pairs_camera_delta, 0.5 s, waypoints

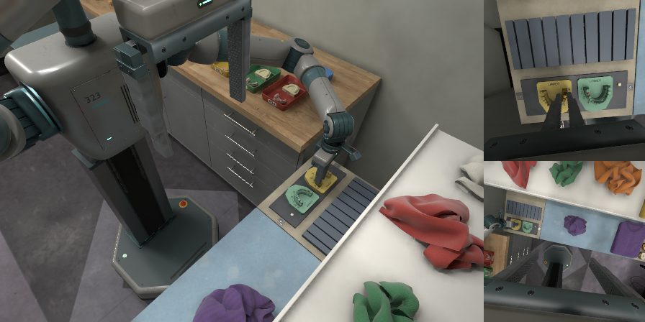R -51 -60 390, 0 63 77, -65 59 -48, 128. L 281 60 1050, 0 63 77, -66 58 -47, 15. Base. Camera 914, 0 -63 -77

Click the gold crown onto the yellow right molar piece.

R: position x=-1 y=+0 z=+0 rotation rx=+0.0 ry=+0.1 rz=+0.0 | L: position x=-1 y=-1 z=-2 grip=-5 | base forward=+0 left=+0 turn_left=+0.0
